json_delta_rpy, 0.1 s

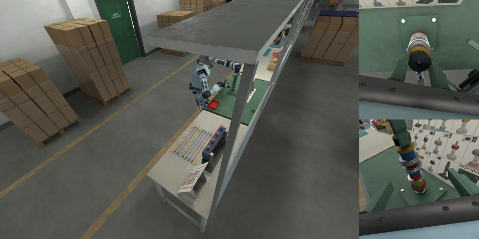R 441 -109 994, 74 60 -31, 63 -78 0, 110. L 500 -34 1049, -2 0 -100, -53 -85 1, 38. Base. Camera 441 -2267 2272, -28 67 -69, 94 32 -7

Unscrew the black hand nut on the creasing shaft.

{"left": {"position": {"x": -0.1, "y": -0.3, "z": -0.3}, "grip": 0.53}}
